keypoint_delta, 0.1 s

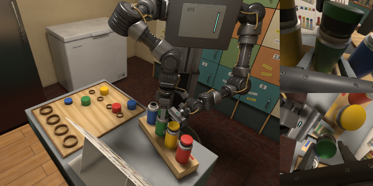R 134 597 697, 0 100 0, -21 0 -98, 61. L 134 696 698, -83 37 -42, -45 0 89, 60. Base. Camera 1550, 2 57 82, 100 -3 0

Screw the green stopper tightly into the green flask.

R499500500490500503512500499 L500500500504500491495500509 B500500500
